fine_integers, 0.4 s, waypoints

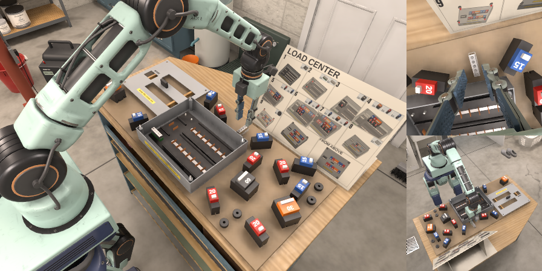R 629 -10 93, -1 0 -100, 3 -100 0, 32. Base. Camera 80 -432 774, 43 50 -75, 75 -66 -1
62894,-1028,9297,-31373,-539,191,3222,0,0,0

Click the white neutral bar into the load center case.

62939,-1057,3771,-31397,-494,73,2422,-1,0,0
